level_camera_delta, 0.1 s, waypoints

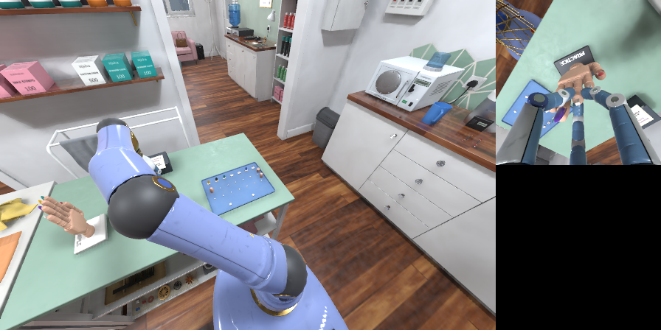R -363 517 379, 2 100 -1, -61 2 79, 13, tips 0 -14 147, 11 7 147, -13 7 146. Base. Camera 731, 0 72 69, 100 0 0

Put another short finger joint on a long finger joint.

R500500500500500500495t500500499i499499500m501500499
